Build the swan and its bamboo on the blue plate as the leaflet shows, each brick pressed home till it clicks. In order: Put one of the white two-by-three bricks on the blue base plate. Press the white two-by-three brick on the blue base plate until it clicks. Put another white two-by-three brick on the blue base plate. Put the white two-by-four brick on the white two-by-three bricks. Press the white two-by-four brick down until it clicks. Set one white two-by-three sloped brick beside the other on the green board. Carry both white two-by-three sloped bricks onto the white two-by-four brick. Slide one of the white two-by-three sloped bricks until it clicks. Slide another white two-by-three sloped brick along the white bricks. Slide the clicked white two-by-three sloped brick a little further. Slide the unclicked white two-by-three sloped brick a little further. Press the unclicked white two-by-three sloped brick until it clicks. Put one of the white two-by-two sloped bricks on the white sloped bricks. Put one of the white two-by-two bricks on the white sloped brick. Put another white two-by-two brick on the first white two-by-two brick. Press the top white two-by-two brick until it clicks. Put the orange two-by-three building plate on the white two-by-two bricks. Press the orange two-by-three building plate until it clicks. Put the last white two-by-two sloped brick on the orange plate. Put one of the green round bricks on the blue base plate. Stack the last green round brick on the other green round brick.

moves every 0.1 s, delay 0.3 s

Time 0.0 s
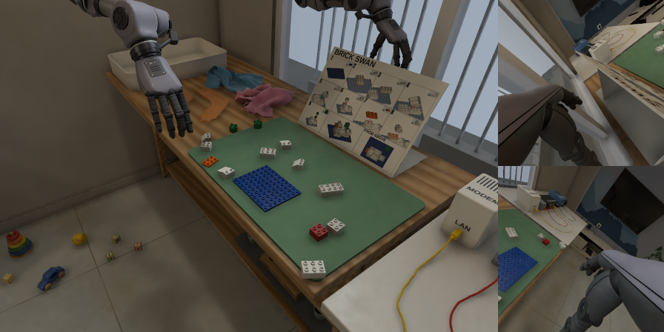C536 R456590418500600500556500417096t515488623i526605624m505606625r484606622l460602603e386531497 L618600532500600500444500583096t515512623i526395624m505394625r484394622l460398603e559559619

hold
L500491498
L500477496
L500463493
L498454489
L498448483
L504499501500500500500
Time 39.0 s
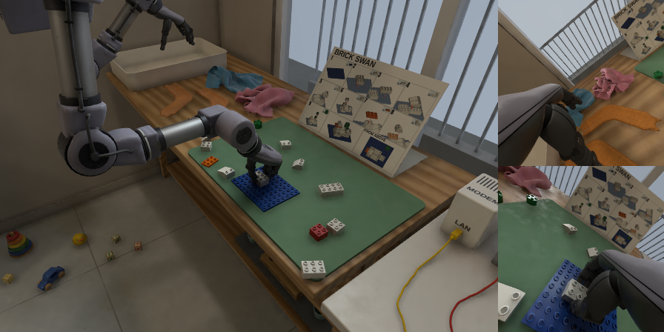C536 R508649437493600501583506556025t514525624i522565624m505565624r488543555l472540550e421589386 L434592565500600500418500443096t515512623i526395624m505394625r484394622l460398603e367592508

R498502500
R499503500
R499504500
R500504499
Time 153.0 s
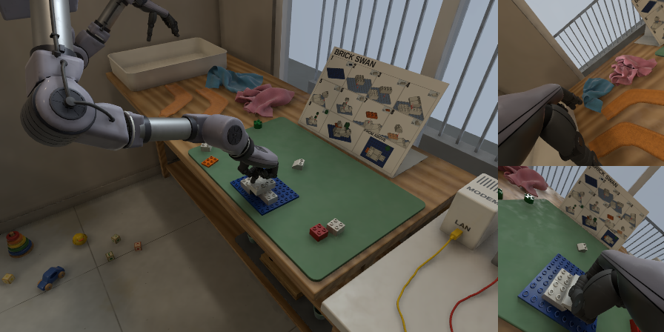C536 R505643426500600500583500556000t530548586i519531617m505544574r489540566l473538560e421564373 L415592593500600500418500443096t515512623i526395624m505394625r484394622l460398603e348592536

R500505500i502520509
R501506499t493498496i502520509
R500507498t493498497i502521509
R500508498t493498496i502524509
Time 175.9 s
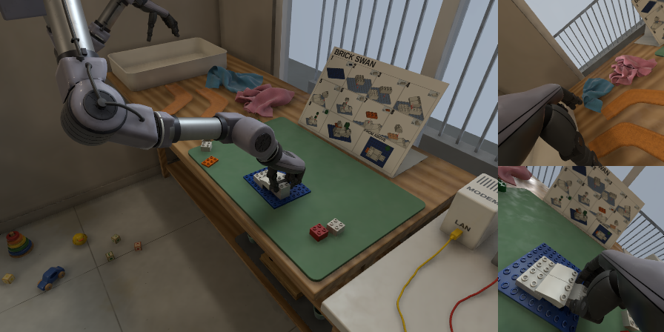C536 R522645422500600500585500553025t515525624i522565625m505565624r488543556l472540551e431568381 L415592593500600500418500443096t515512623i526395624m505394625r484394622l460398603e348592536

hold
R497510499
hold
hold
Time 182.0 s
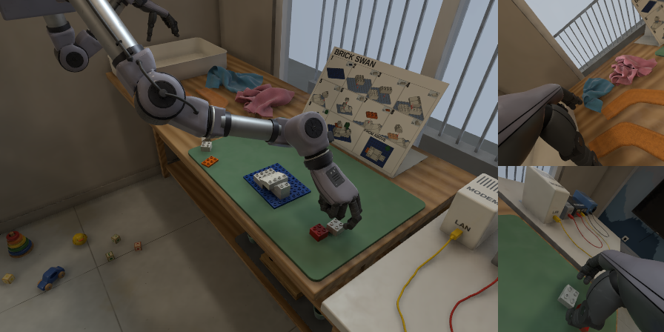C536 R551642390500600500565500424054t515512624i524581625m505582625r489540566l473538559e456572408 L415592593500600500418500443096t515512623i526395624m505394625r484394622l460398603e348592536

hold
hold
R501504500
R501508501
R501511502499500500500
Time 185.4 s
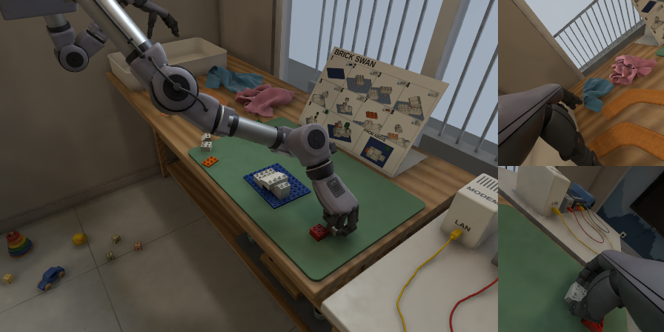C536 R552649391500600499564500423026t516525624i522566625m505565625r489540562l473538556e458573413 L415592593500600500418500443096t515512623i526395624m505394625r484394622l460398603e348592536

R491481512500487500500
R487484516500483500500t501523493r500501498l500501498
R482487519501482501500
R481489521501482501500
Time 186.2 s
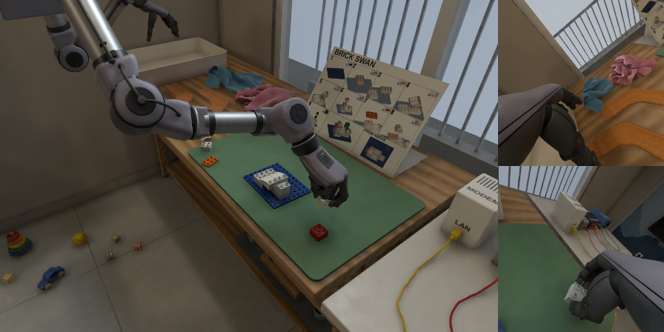C536 R544634402500600500587500450026t515525624i522566625m505565625r488541557l472539552e442572392 L415592593500600500418500443096t515512623i526395624m505394625r484394622l460398603e348592536

R481499522501482501500
R482500521501481501500
R482501520501481500500
R481501520501482500500
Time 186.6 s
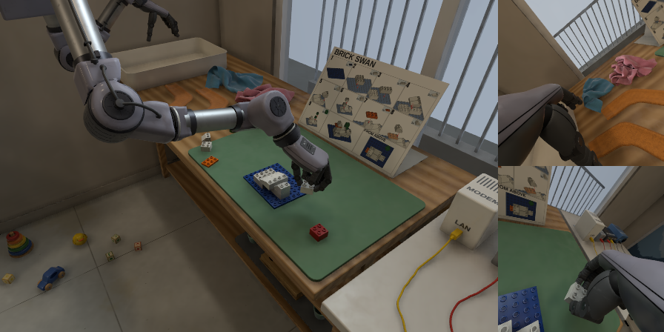C536 R534632412501600499597499475026t515525624i522566625m505565625r488542556l472540550e435570385 L415592593500600500418500443096t515512623i526395624m505394625r484394622l460398603e348592536

R481500520500482500500
R482500519500482500500
R482501520501482501500
R482501521501482501500
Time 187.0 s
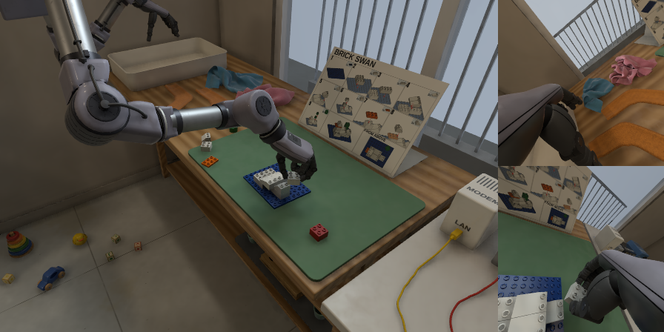C536 R526632420500600500600500502026t515525624i522566625m505565625r488542556l472540550e430569381 L415592593500600500418500443096t515512623i526395624m505394625r484394622l460398603e348592536

R482501523500482500500
R482502523500482500500
R484507522501483501500
R486512520501485501500
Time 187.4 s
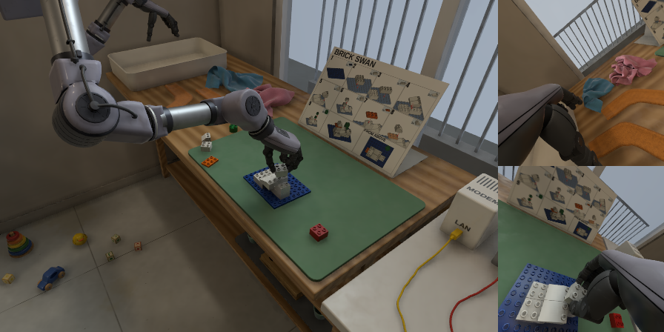C536 R519632429500600500596500529026t515525624i522566625m505565625r488542556l472540550e426569380 L415592593500600500418500443096t515512623i526395624m505394625r484394622l460398603e348592536

R489515517501489500500
R492515512500492500500
R496510505
hold
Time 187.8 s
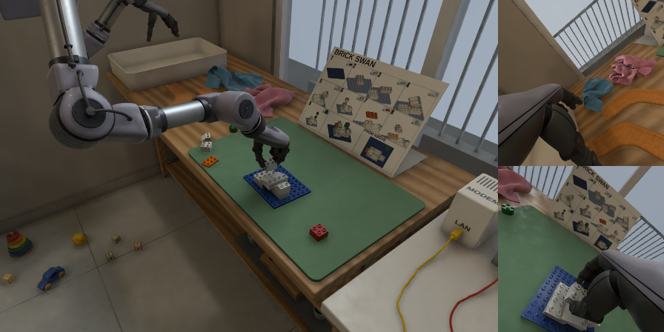C536 R512636439500600500586500551026t515525624i522566625m505565625r488542556l472540550e423573385 L415592593500600500418500443096t515512623i526395624m505394625r484394622l460398603e348592536

R501500500
hold
hold
hold
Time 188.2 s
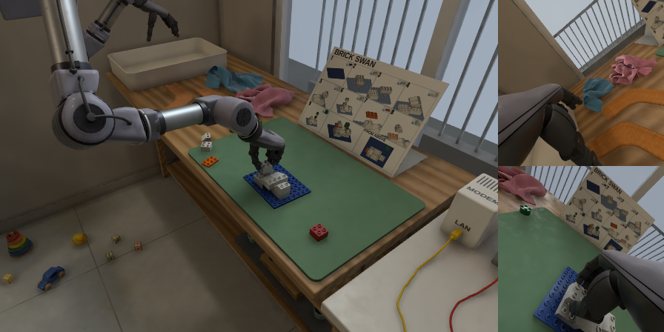C536 R511640441500600500584500555026t515525624i522566625m505565625r488542556l472540550e422575387 L415592593500600500418500443096t515512623i526395624m505394625r484394622l460398603e348592536

R500501498
R500502497
R501504497
R501505498500499499500
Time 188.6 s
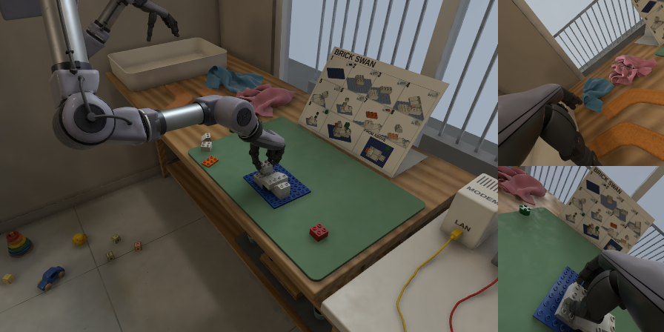C536 R511640441500600500584500555026t515525624i522566625m505565625r488542556l472540550e422575387 L415592593500600500418500443096t515512623i526395624m505394625r484394622l460398603e348592536

R501505499
R500505499
R500504500
R500504500
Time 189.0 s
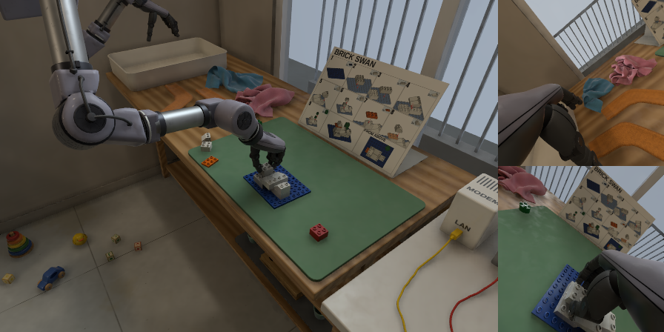C536 R511642440501600500583499556026t515525624i522566625m505565625r488542556l472540550e422575387 L415592593500600500418500443096t515512623i526395624m505394625r484394622l460398603e348592536

hold
hold
hold
Rt505533488i499485495m500483493r500501500
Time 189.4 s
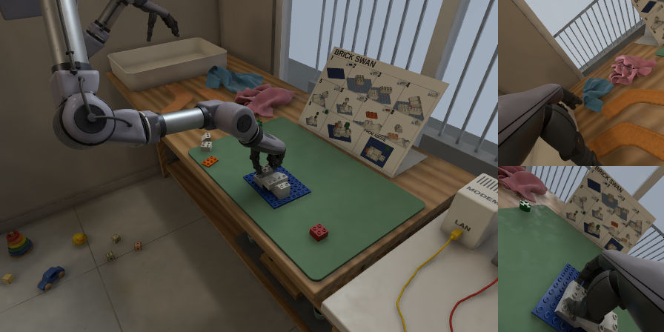C536 R511642440501600500583499556026t515524624i522566625m505565625r488542556l472540550e422576388 L415592593500600500418500443096t515512623i526395624m505394625r484394622l460398603e348592536

Rt505538484i499482493m500481491
R500504499t505539484m500480491
R499505499
R499506499i499482494
R499507499
R499507500
R499506499
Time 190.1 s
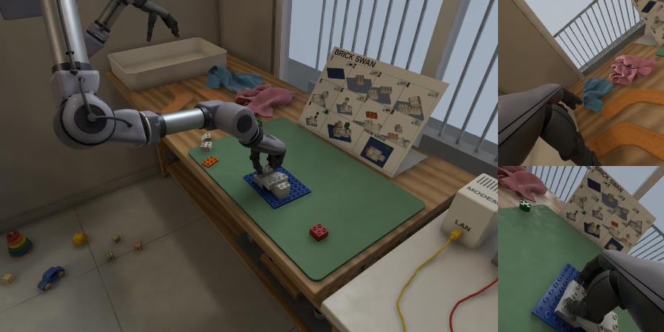C536 R511643440501600500583499556025t515525624i522565625m505564625r488543556l472540550e422576388 L415592593500600500418500443096t515512623i526395624m505394625r484394622l460398603e348592536

R499507499
R499508499
R499509499
R498510498
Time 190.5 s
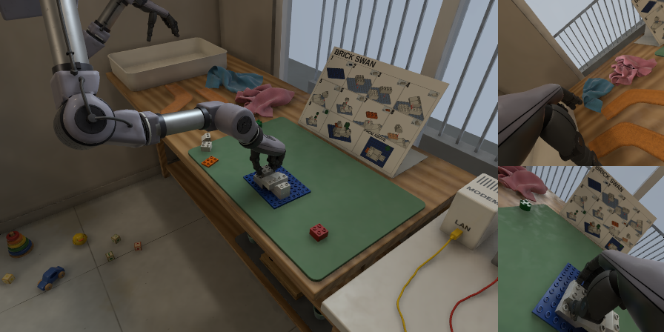C536 R511643440501600500583499556025t515524624i522565625m505564625r488543556l472540550e421576388 L415592593500600500418500443096t515512623i526395624m505394625r484394622l460398603e348592536

R498510498
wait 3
R498507499
R499505499
R499503499
R499501499
hold
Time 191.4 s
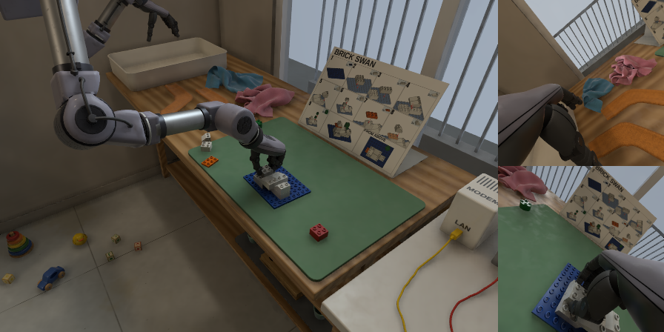C536 R512643440501600500583499556025t515524624i522564625m505563625r488543556l472540550e421576388 L415592593500600500418500443096t515512623i526395624m505394625r484394622l460398603e348592536

R500501499
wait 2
Rt502521494i499491497m500490496
Rt500499500i500499500m500499500
Ri500501500m500501500
hold
Rt500501500i500501500m500501500
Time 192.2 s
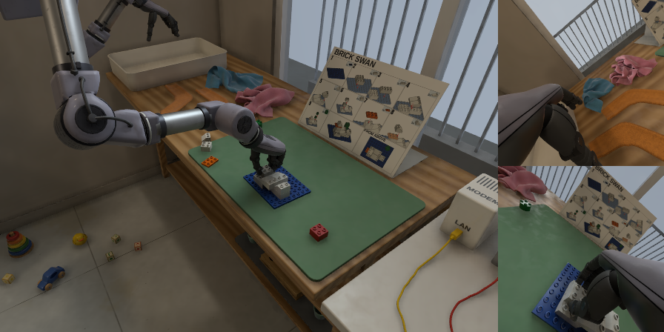C536 R512643440501600500583499556026t515523624i522565625m505564625r488543556l472540550e422576388 L415592593500600500418500443096t515512623i526395624m505394625r484394622l460398603e348592536

R499501500t500500499i500501500m500501500
Rt500496500i500505500m500505500
Rt500493500i501510500m500510500r500498505l500499504
Rt500492500i501512500m500512500r500497506l501498506
Rr500497507l501498507
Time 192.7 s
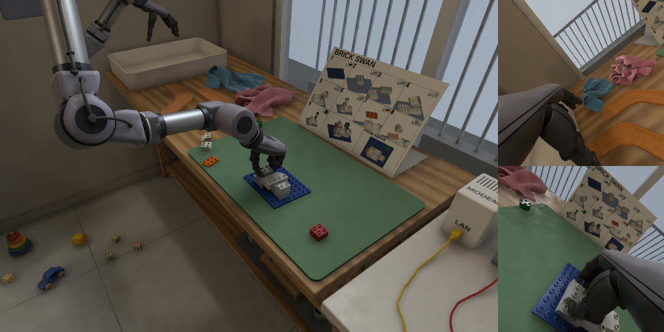C536 R511643440501600500583499556032t515521624i522568625m505568625r488543556l472540550e422576388 L415592593500600500418500443096t515512623i526395624m505394625r484394622l460398603e348592536

Rt500498500i500503500r500499506
Rl500500503
Rl500500502
Rr500500501
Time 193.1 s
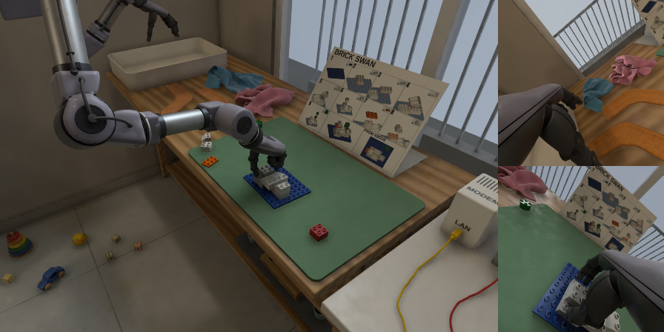C536 R511644440501600500583499556051t515514624i523580625m505579625r489540563l473538558e421576388 L415592593500600500418500443096t515512623i526395624m505394625r484394622l460398603e348592536

R500497500
R500493500
R500487500
R500481500
R500482500
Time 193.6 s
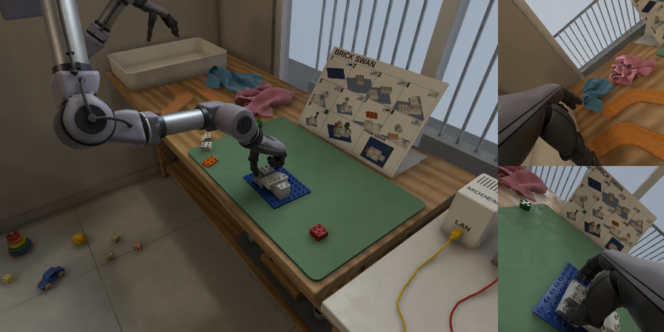C536 R511643440501600500583499556050t515514624i523579625m505579625r489540566l473538559e422576388 L415592593500600500418500443096t515512623i526395624m505394625r484394622l460398603e348592536

R500491500
hold
hold
hold
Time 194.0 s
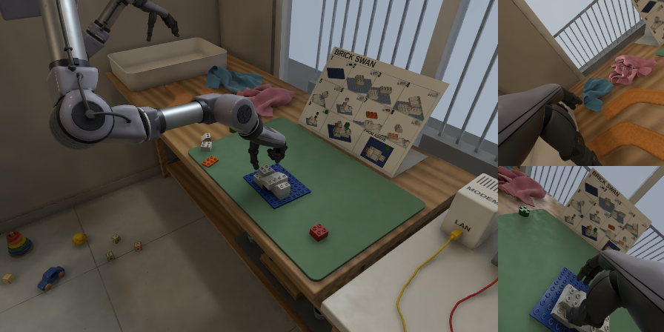C536 R511636440501600500583499556050t515514624i523579625m505579625r489540566l473538559e423572383 L415592593500600500418500443096t515512623i526395624m505394625r484394622l460398603e348592536

B501504500
B503515500
B506531500
B509544500
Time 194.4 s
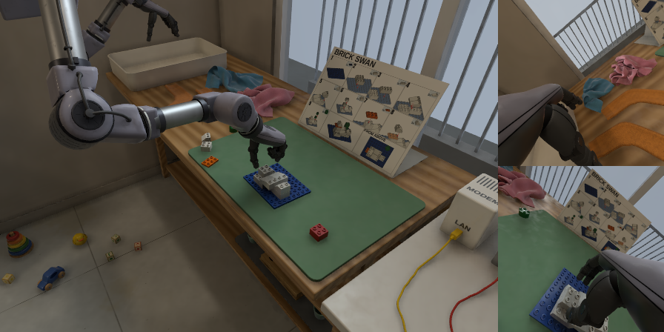C536 R511636440501600500583499556050t515514624i523579625m505579625r489540566l473538559e423572384 L415592593500600500418500443096t515512623i526395624m505394625r484394622l460398603e348592536

B511551500
R500500501 B511552500
B510547500
B507533500
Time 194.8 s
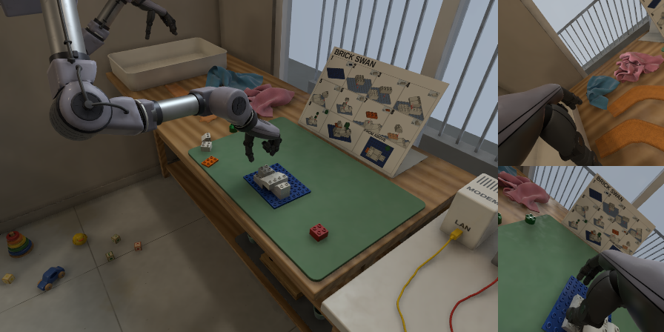C536 R505636453501600500583499556050t515514624i523579625m505579625r489540566l473538559e416572399 L409592606500600500418500443096t515512623i526395624m505394625r484394622l460398603e341592552

B504518500
hold
hold
hold
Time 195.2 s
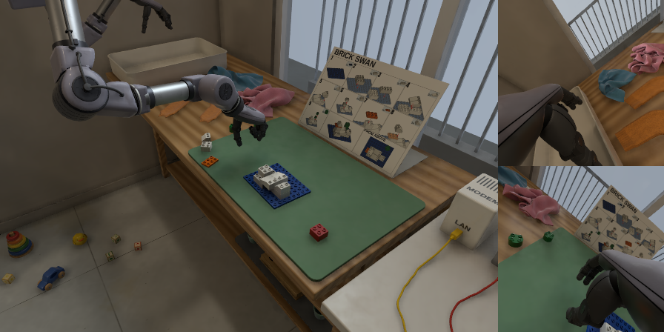C536 R498636471501600500583499556050t515514624i523579625m505579625r489540566l473538559e410573414 L402592624500600500418500443096t515512623i526395624m505394625r484394622l460398603e335592567

hold
hold
hold
Ri500501500
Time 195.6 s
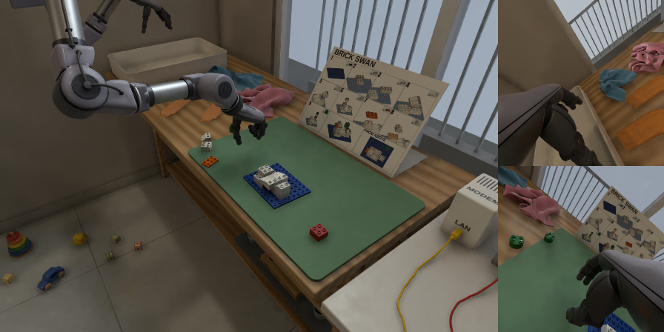C536 R499636470501600500583499556050t515514624i523579625m505579625r489540566l473538559e411572414 L402592623500600500418500443096t515512623i526395624m505394625r484394622l460398603e335592566

R496500501500503500500t500498500i500503500m500502500
R491500503500506500500
R485501505500510500500m500502500
R481502506500513500500
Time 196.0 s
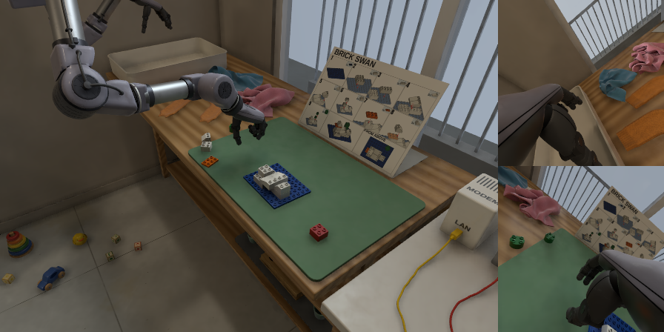C536 R499636470501600500583499555050t515514624i523579625m505580625r489540566l473538559e410573414 L402592623500600500418500443096t515512623i526395624m505394625r484394622l460398603e335592566

R477503508500516500500
R474503509500518501500
R471504510500518501500
R470505510500518500500
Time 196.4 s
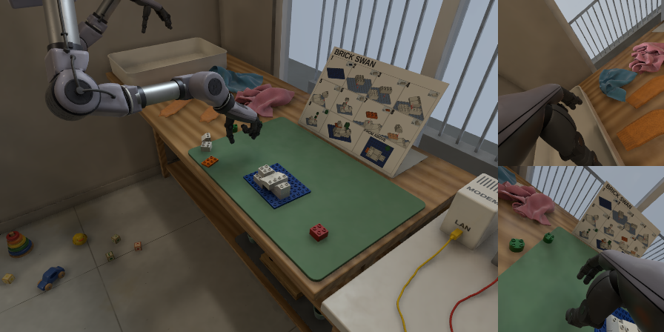C536 R492636472501600500591499541054t515512624i524582625m505582625r489540566l473538559e400578419 L402592623500600500418500443096t515512623i526395624m505394625r484394622l460398603e335592566

R469506511500518500500
R468507512500517500500
R469508512500516500500
R471509511499515501500
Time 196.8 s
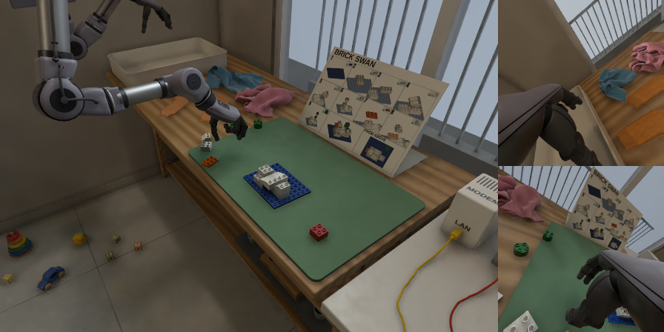C536 R479638477500600500599500514054t515512624i524582625m505582625r489540566l473538559e383584434 L402592623500600500418500443096t515512623i526395624m505394625r484394622l460398603e335592566

R477508509499511501500
R485506507500508500500
R492504504
hold
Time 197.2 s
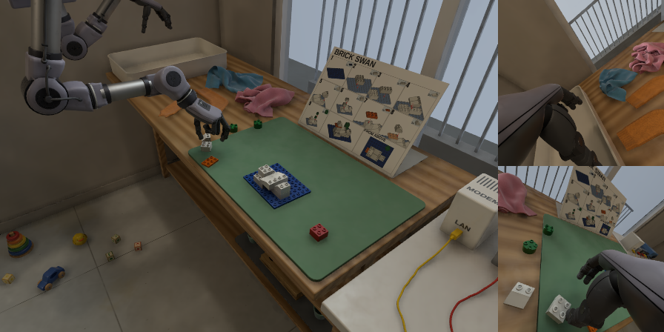C536 R466641482500600500600500491054t515512624i524582625m505582625r489540566l473538559e368585450 L402592623500600500418500443096t515512623i526395624m505394625r484394622l460398603e335592566

R500500500
hold
hold
hold
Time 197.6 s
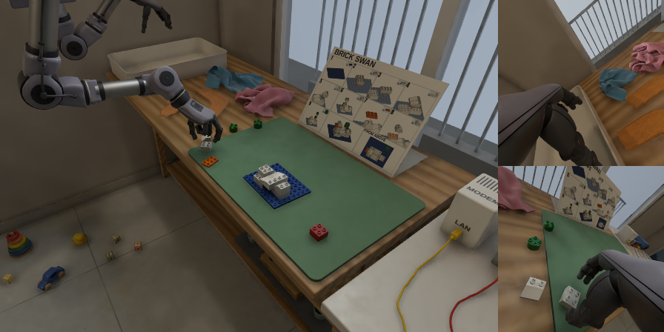C536 R463643483500600500599500486054t515512624i524582625m505582625r489540566l473538559e365585453 L402592623500600500418500443096t515512623i526395624m505394625r484394622l460398603e335592566

R501503500
R501506500
R501508500500499500500
R501510500
R501510500500499500500
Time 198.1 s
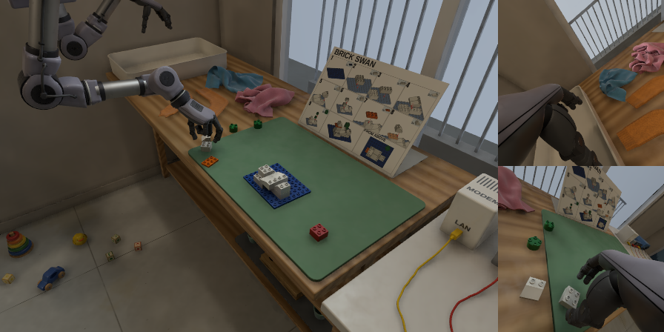C536 R464643483500600500599500486054t515512624i524582625m505582625r489540566l473538559e366585452 L402592623500600500418500443096t515512623i526395624m505394625r484394622l460398603e335592566

R500511499
R500509500
R500507500
R500504500
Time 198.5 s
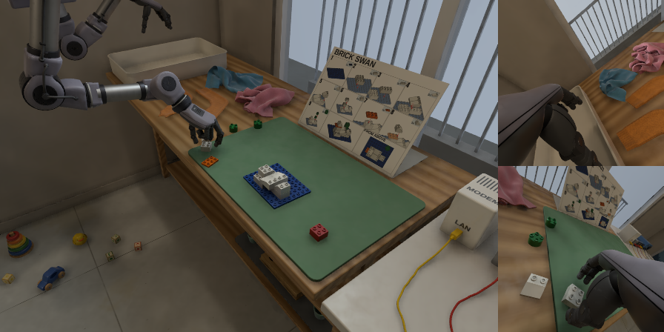C536 R464648483500600500599500488054t515512624i524582625m505582625r489540566l473538559e367585452 L402592623500600500418500443096t515512623i526395624m505394625r484394622l460398603e335592566

hold
hold
hold
Rt500502500i500498500m500498500
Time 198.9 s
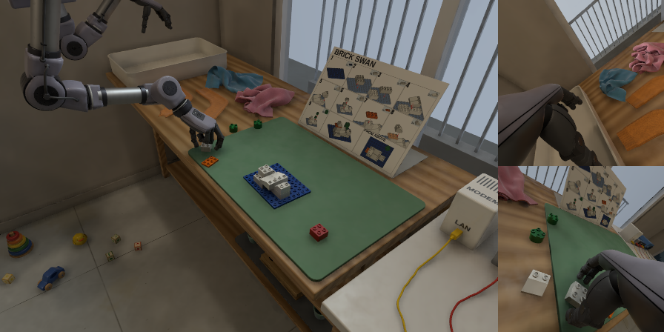C536 R464650483500600500599500488054t515512624i524582625m505582625r489540566l473538559e367586452 L402592623500600500418500443096t515512623i526395624m505394625r484394622l460398603e335592566

Rt500505500i500495500m500495500
Rt500505500m500495500
Rt500505500i500495500m500495500
Rt500504500i500495500m500495500
Rt500504500m500495500
Rt500504500i500496500m500495500
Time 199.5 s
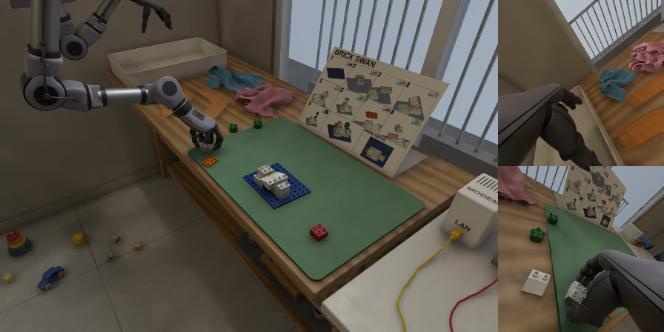C536 R464650483500600500599500488046t515516624i523577625m505577625r489540566l473538559e367586452 L402592623500600500418500443096t515512623i526395624m505394625r484394622l460398603e335592566

Rt500504500i500496500m500495500
Rt500504500i500496500m500495500
Rt500504500i500496500m500495500
Rt500504500i500496500m500495500
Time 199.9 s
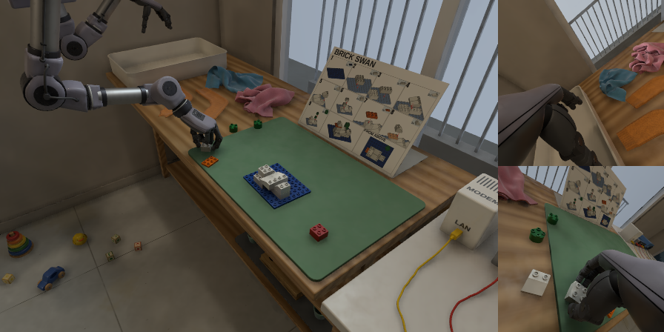C536 R464650483500600500599500488034t515522624i523572625m505570625r489540566l473538559e367586452 L402592623500600500418500443096t515512623i526395624m505394625r484394622l460398603e335592566

Rt499500500i500496500m500499500
Ri500498500
Rt500511498i500497499m500495498r500500499l500500499
Rt502522494i499493498m500490496r500500497l500500497
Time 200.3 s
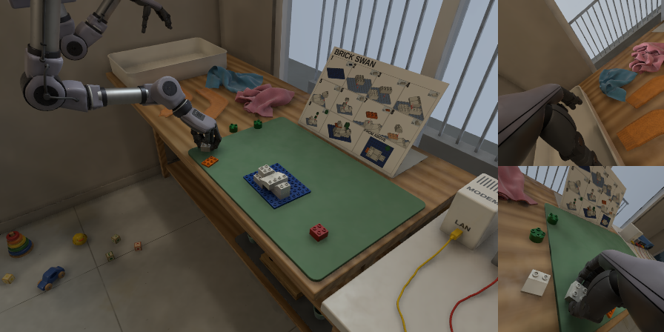C536 R464650483500600500599500488029t515523625i522568625m505567626r489540566l473538559e367586452 L402592623500600500418500443096t515512623i526395624m505394625r484394622l460398603e335592566

Rt503528491i499489497m500486495
Rr500500497
R500498500i499487496m500485494r500500497l500500498
R502491498500501500500l500500498
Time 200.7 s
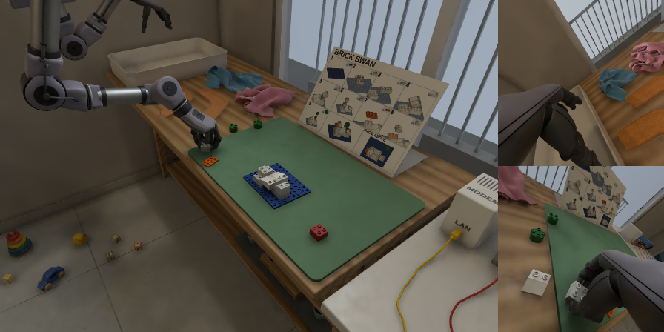C536 R464650483500600500599500488026t515526624i522567625m505567626r489540563l473538557e367586452 L402592623500600500418500443096t515512623i526395624m505394625r484394622l460398603e335592566

R504483496500503500500r500500497l500500498
R508479493500507500500r500501497l500500498
R513479489500510500500
R521482482500514500500r500501498l500501498
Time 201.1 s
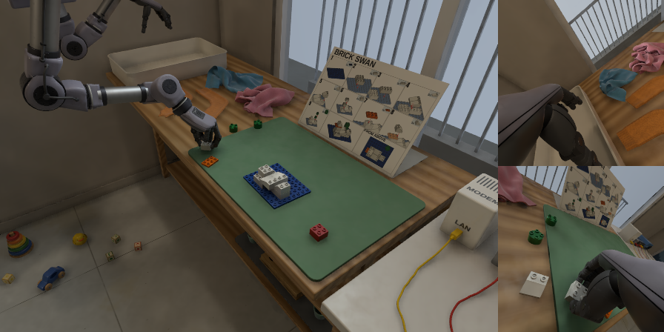C536 R465646482500600500599500486026t515526624i522567625m505567626r489540560l473538555e368586451 L402592623500600500418500443096t515512623i526395624m505394625r484394622l460398603e335592566

R529485475500517500500
R535488469500518500500
R538490467500518500500r500501499l500501499
R538493467499518500500
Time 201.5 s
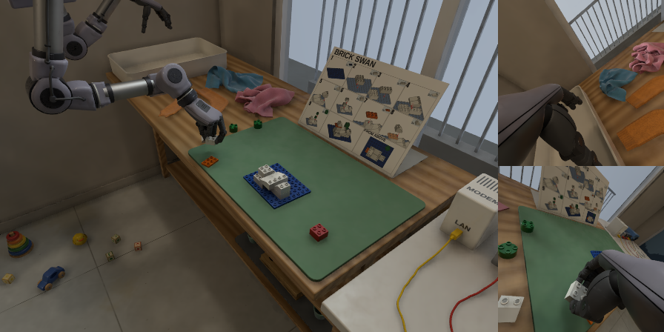C536 R473639475500600501594500466026t515526624i522567625m505567626r488541557l473538553e377587445 L402592623500600500418500443096t515512623i526395624m505394625r484394622l460398603e335592566

R536494470499518500500
R533496472499518500500t503525492r500501499l500501499
R531496473499518500500
R531496473499518500500
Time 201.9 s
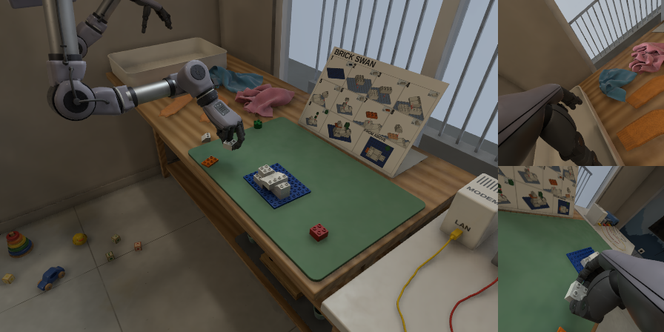C536 R487636462500600501584500445026t515526624i522567625m505567626r488542556l472539552e392586436 L402592623500600500418500443096t515512623i526395624m505394625r484394622l460398603e335592566

R530497475500517500500
R528500476500515500500
R526502477499511500500
R521504480499507500500
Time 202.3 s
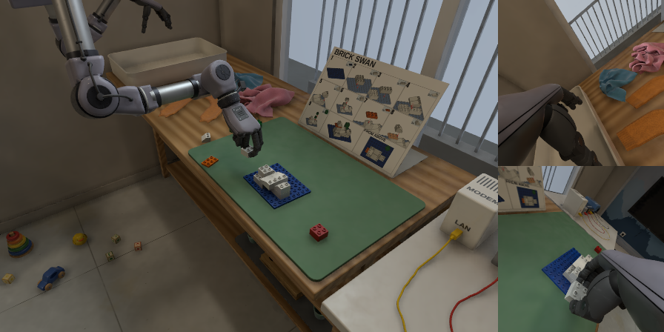C536 R502634449500600501564501423026t515526624i522567625m505566626r488543556l472540551e412583431 L402592623500600500418500443096t515512623i526395624m505394625r484394622l460398603e335592566

R515505485500504499500
R507504492
R502501498
hold
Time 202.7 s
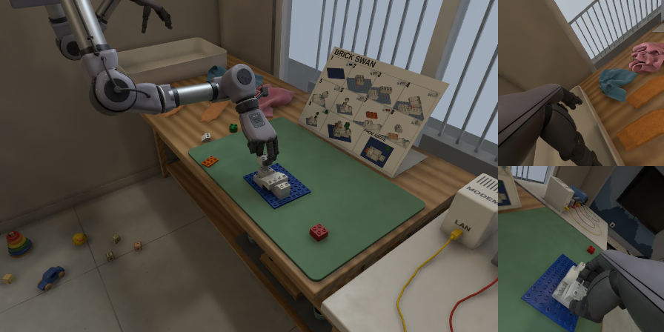C536 R511636440500600501554501416026t515526624i522567625m505566626r488543556l472540551e421580431 L402592623500600500418500443096t515512623i526395624m505394625r484394622l460398603e335592566

R500500500
hold
hold
hold
R499501500499500501500
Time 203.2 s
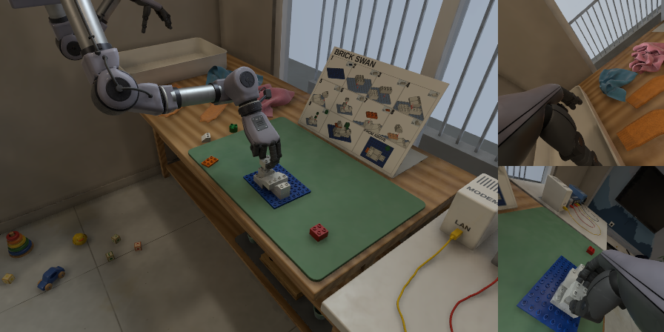C536 R512636440501600501554500416026t515526624i522567625m505566626r488543556l472540551e421580431 L402592623500600500418500443096t515512623i526395624m505394625r484394622l460398603e335592566

R498502499499499501500
R499503499499499500500
R499504499499499500500
R499505500
R500505500
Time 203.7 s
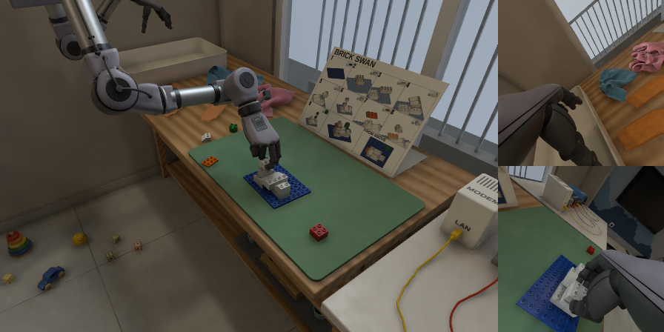C536 R511636440500600500554500416026t515526624i522567625m505566626r488543556l472540551e421580431 L402592623500600500418500443096t515512623i526395624m505394625r484394622l460398603e335592566

R500504499
R500504499
hold
Ri499489497m500487495
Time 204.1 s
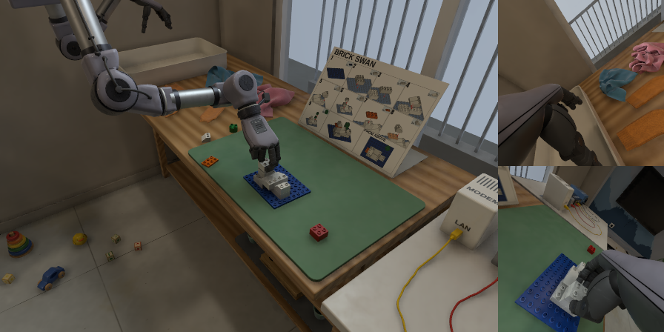C536 R511638439500600499555499416026t515525624i522566625m505566625r488543556l472540551e421581432 L402592623500600500418500443096t515512623i526395624m505394625r484394622l460398603e335592566

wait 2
Rt505536486i499484495m500483493
R499504500t505538484i499482494m500481492
R499505500t505539484
R499506500
R499507500
R499508500
R499509500
R499510500
R498511500
R498512501
R498513501
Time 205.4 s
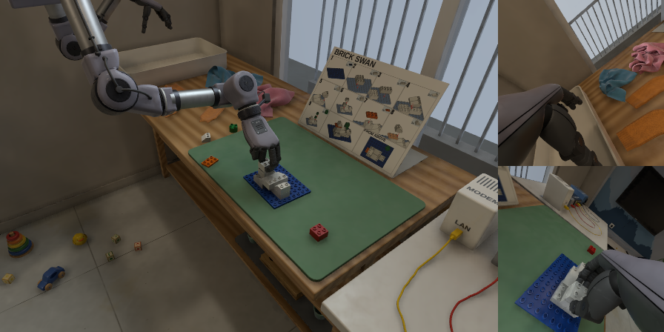C536 R511638439500600499555499416025t515525624i522565624m505565625r488543556l472540551e421581432 L402592623500600500418500443096t515512623i526395624m505394625r484394622l460398603e335592566

hold
R497513501
hold
hold
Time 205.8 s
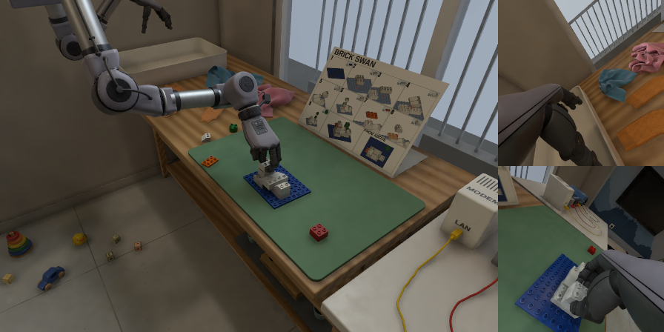C536 R512639439500600498555498416025t514525624i522565624m505565624r488543556l472540551e421581433 L402592623500600500418500443096t515512623i526395624m505394625r484394622l460398603e335592566

hold
R497509500
R497507500
R498505500
R498503500
R498503500
